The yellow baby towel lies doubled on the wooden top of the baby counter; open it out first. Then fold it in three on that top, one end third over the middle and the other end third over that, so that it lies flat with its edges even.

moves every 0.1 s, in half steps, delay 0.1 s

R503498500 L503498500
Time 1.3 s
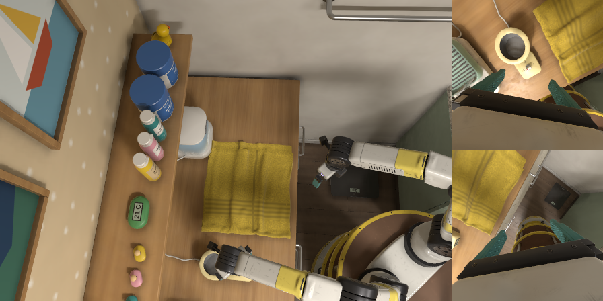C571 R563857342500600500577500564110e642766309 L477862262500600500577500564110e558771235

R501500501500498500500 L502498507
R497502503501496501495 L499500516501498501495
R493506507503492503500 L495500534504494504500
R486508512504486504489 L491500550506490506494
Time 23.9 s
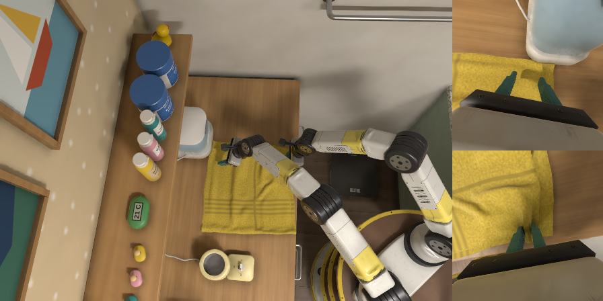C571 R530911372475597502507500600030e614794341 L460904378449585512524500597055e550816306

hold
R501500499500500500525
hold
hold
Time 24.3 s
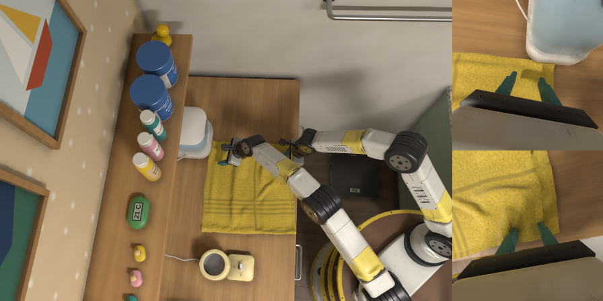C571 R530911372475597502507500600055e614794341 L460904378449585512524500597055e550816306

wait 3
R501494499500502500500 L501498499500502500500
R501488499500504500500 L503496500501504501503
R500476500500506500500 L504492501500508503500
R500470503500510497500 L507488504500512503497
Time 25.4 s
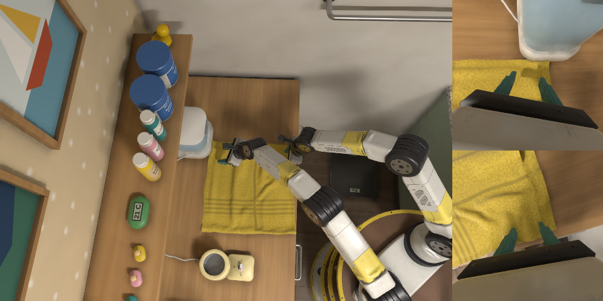C571 R529905374477597505521500598055e613792337 L461903380448583520538501593058e550813303

R500494506500526497500 L502498507501520501500
R499494507500526497500 L503498508501520501500
R500494508499528499500 L502496507503520503500
R502494507499528499500 L503496506503520503500
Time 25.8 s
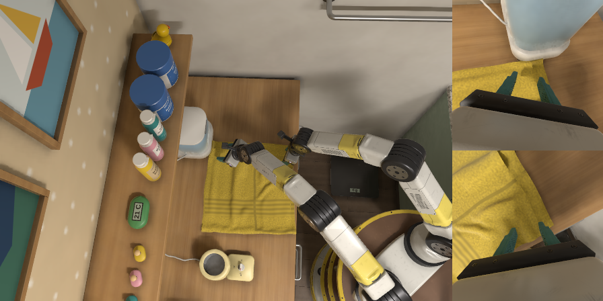C571 R529904375481598509541500591055e609792333 L461902382451582530552500585052e546811299

R502496507499528499500 L503498506501518501503
R500498506499528499500 L504498507501518501500
R500498508499528499500 L504498507501518501500
R500496508499526499500 L503498506501520501497
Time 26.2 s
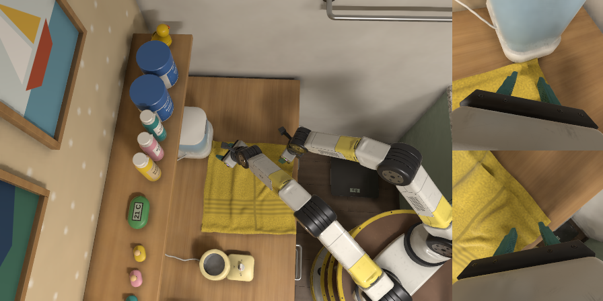C571 R528903377484598511560501580055e606792330 L461902384455581537564500577052e543810295

R500496508499526499500 L503498508501520501500
R500498508499528499500 L504498507501520501500
R500500508497528497500 L506498508501522501500
R502500510497528497500 L504498507503522500500
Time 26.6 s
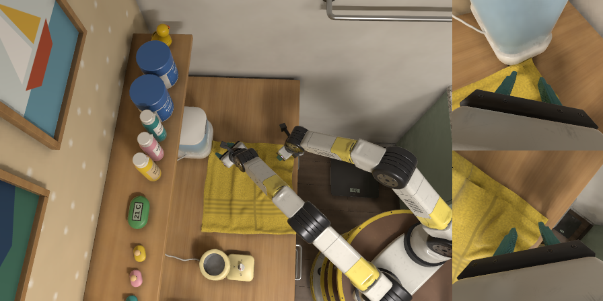C571 R528903379488598513575501566055e603794328 L461902385460580544575500566050e537811290

R500500511499528499500 L504500510503522500500
R499502510499526499500 L504502510501522501500
R503504511499526499500 L503502511501522501500
R503504511497528500500 L503500511504522501503
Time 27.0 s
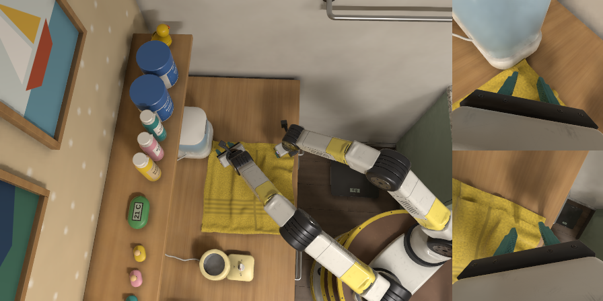C571 R527903382492599513588500548055e599797327 L462903388468579551585500553049e531815285

R500504511496528499500 L504502510503522500500
R499504510496526499503 L503502511503522500500
R500508511497526500500 L504504513503522500500
R500508511497528500500 L504504513501524501494
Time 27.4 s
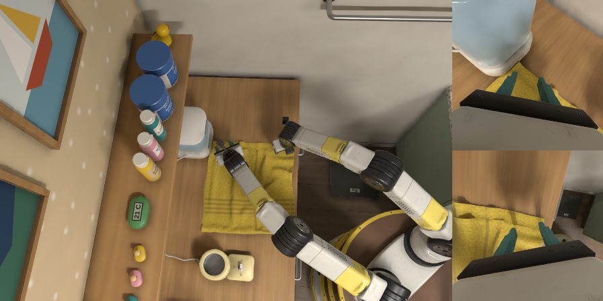C571 R527905384496599512596500529055e596801328 L462904390477578558593500538052e525822281

R500508511497528500500 L504504513501524501500
R502510513497526500495 L504506513503522500500
R503508511497524500500 L506504511503520500504
R503508508497520500500 L504502510503516500515
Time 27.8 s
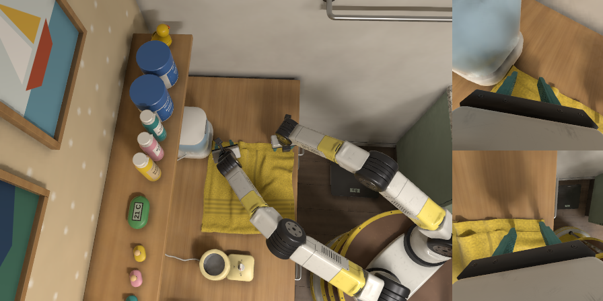C571 R526907387499599510600501508058e593806329 L462905393487578562598500521047e521832280

R503504506500514500505 L504500507501512501500
R503502503500508500500 L504500501500508500500
R503500500 L506500500500504500485
hold
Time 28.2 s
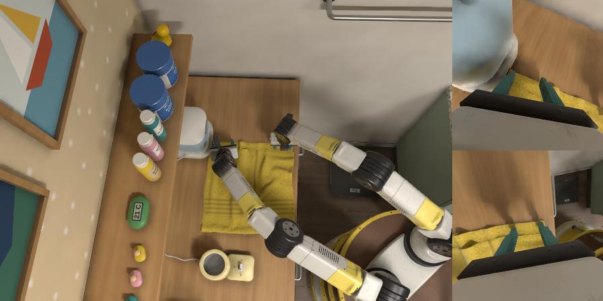C571 R526908389500600509600500497053e591809330 L462906395493577563599500511062e520838282

hold
hold
hold
hold
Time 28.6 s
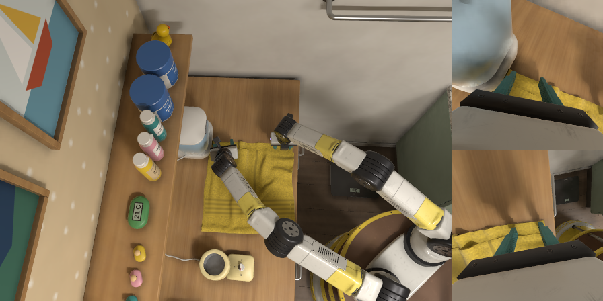C571 R526908389500600509600500497053e591809330 L462906395493577564599500510048e520838282

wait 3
L506496500
R506498500
hold
R503498500
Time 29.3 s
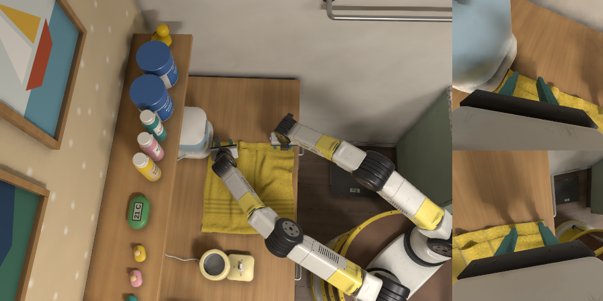C571 R527908389500600509600500497053e591809330 L462906395493577564599500511047e520838282

hold
hold
R503502500 L503502500
R504504501 L504506501
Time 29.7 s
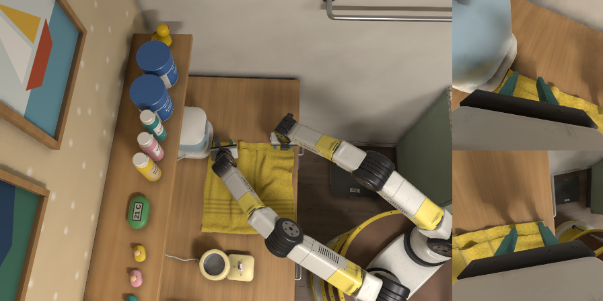C571 R526908389500600509600500497053e591809330 L462906395493577564599500511047e520838282

R503506503 L504506501
R501506501 L504506501
R503506500 L506508500
R503504500 L506508500
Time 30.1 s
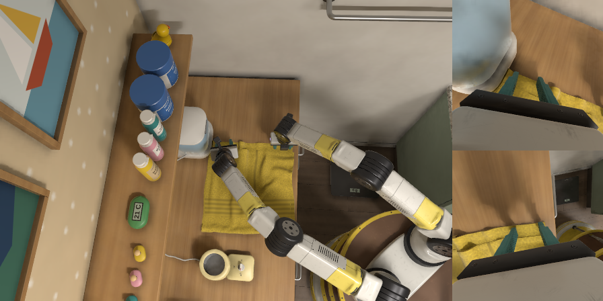C571 R526910389500600509600500497053e591810331 L462908396493577564599500510047e520839283

R504504501 L504506499
R503504503 L504506499
hold
R503500500
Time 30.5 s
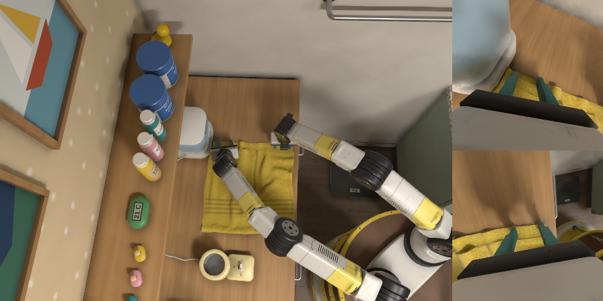C571 R526911390500600509600500497053e591811331 L463910396493577564599500510047e520840283

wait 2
L503498500
R503502500 L504500501
R503504500 L504502501
R503504500 L501500501
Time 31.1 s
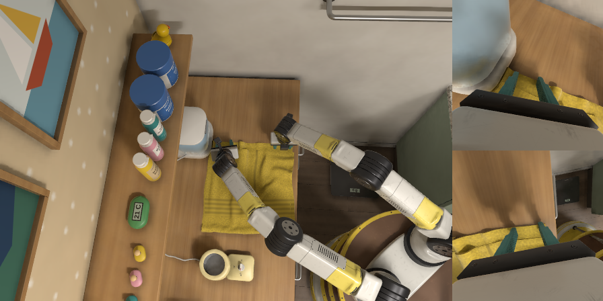C571 R527912390500600509600500497053e591811331 L463910396493577564599500510047e520840283

L501500501
L504502501
L504502501
hold
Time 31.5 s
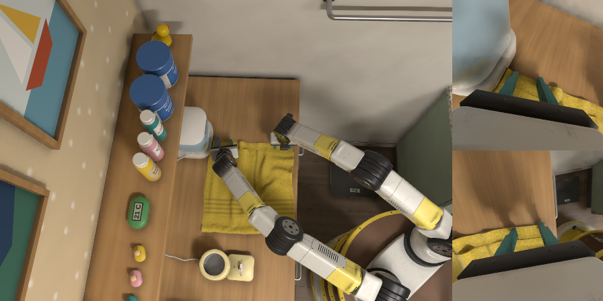C571 R527912390500600509600500497053e590811332 L462910397493577564599500511047e520841284

L504504501
R503502500
R501502499500500500490 L504502499500500500491
R501502499500500500490
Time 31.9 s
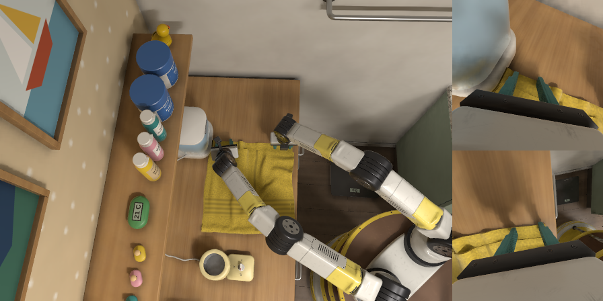C571 R527912390500600509600500497053e590811332 L462910397493577564599500511047e520842285

R501502499500500503490 L506504500500500500490
R500504500500500503490 L507504498
R500502500500500500490 L507504498499500501490
R499502499 L507504498499500501490
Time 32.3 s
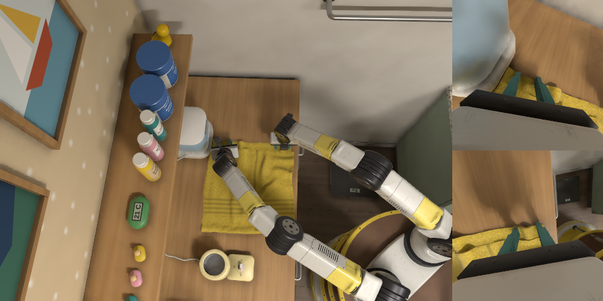C571 R526912390500600508600501496043e591812332 L463910397493576564599500511037e520842284

R499502499501500501490 L507504498500500500490
R499502499501500501490
hold
R501504499500500500503
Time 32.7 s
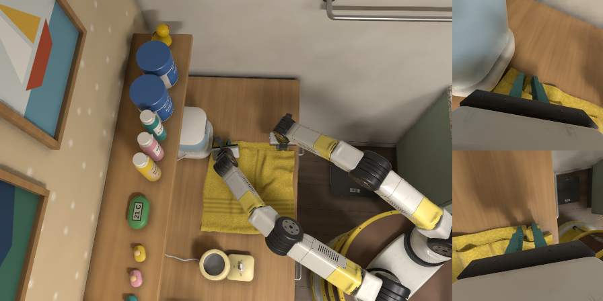C571 R526912390500600509600500496024e590812332 L463910397493576564599500511021e520841284

R501504499499500501495 L506504497499500501495
R501502499
R500502500501500501490 L506506497499500499494
R499502499
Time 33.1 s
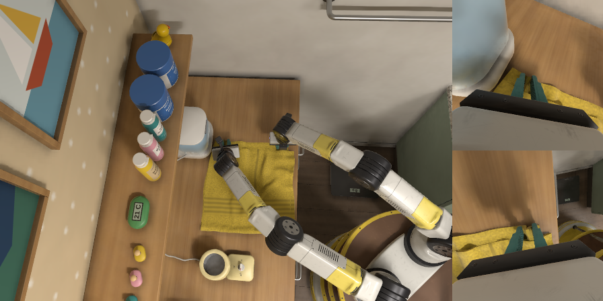C571 R526912390500600508600500496023e590812332 L464910397493576564599500511016e520840284

R499502499500500500490 L506504497499500501497
R499502499500500500493 L507506498
R500504500501500501493 L506506497500500500495
R501504499501500501493 L508506497
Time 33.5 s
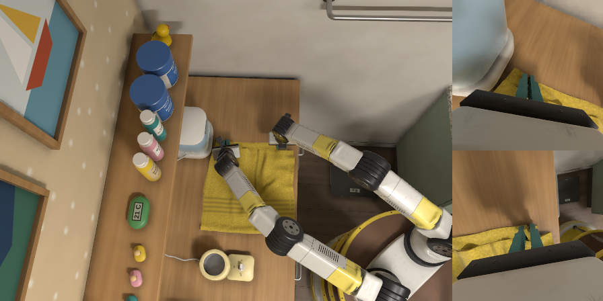C571 R525912390500600509600500496014e589813332 L464910398493576564599500511005e520840284

R501502499500500500492
R501504499499500501495
hold
R504502499500500500500
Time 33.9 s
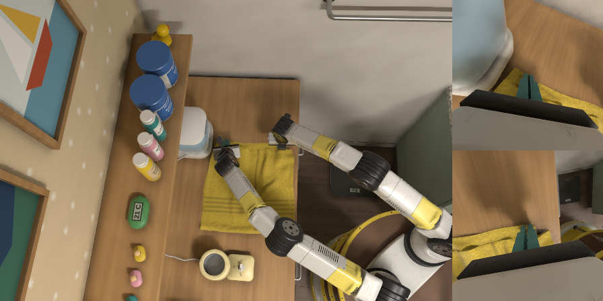C571 R524912390500600509600501496004e590813332 L464910397493576564599500511002e520840283

hold
hold
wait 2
R501496499503498500500 L504498496
R503488497504498499500 L504490496
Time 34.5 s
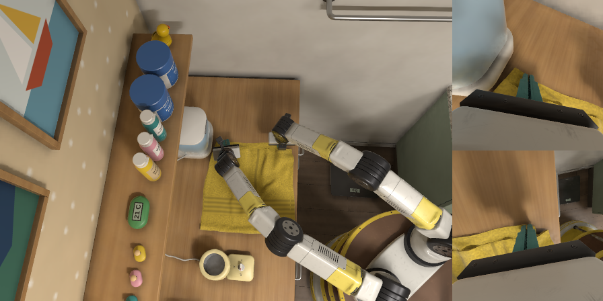C571 R525912390500600509600500496002e590813332 L464910397493576564599500511002e520840283

R503474494507496498500 L504476493500498500500
R501460493511494500500 L504462490501496501500
R500446489513492501500 L504450484503496500500
R501438487516492501500 L505442483503496500500
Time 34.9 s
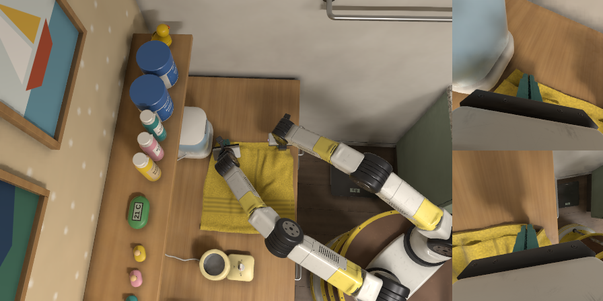C571 R524907389500599514600500499002e590808328 L464906396492576564599500512002e520835281

R501436484517490500500 L504436479504494501500
R502438483516488498500 L501436476504494501500
R504438479514486500500 L501436476506492500500
R504436476516486501500 L502438474506492500500
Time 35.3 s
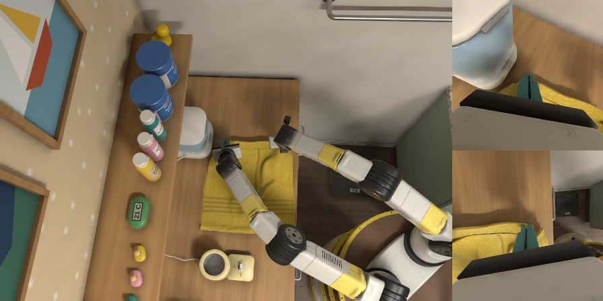C571 R524893386498597526600500507002e593798319 L465893392489574566599500516002e520824274

R502436474516486501500 L502436472504492501500
R501440473514486503500 L499436472504490501500
R499440472514486503500 L497440472504488501500
R499438472514486503500 L499442472504488501500
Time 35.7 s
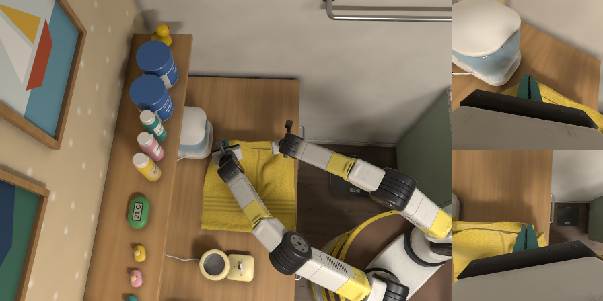C571 R524880380493593536598500518002e599788310 L464879386484572568597500523002e523812267

R499438469513488501500 L499440469504488501500
R502440469511488503500 L501440467504488501500
R502442469513486504500 L501440467504490501500
R502442472513486504500 L501440470506490503500
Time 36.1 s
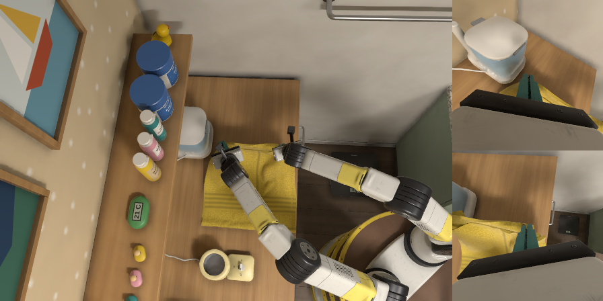C571 R523867374487589544596500528002e606780301 L463867379477569569595500532002e528801260

R501440473513488504500 L499440469506490503500
R501440473511488503500 L499440466504490501500
R501438470510490504500 L498438468504490501500
R501438470511490505500 L499438469504490504500
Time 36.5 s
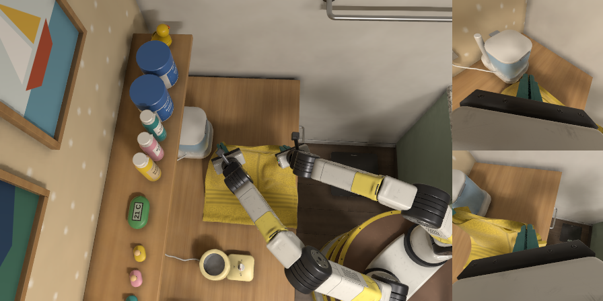C571 R523854367480584550593500538002e614774295 L463854372471566569592500539002e534792254

R499436469511490505500 L499438469504490504500
R499434469510490504500 L501436467504492501500
R501436470510490504500 L502436469504492501500
R501438470511490505500 L504436473506492503500
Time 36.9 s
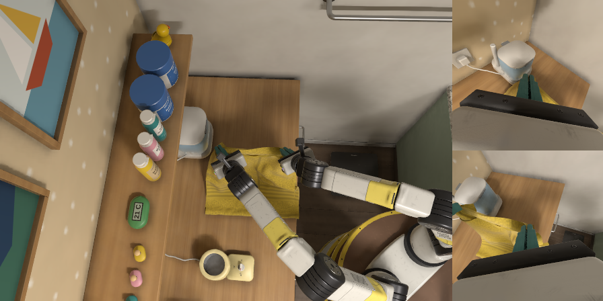C571 R522840361473579555589500545002e622769290 L462840365464563569589500546002e540784249

R501438470511490505500 L504438473506492503500
R499438472510490507500 L501438473504492504500
R499438469509492505500 L501436473504492504500
R501438467509492505500 L502436472506490503500
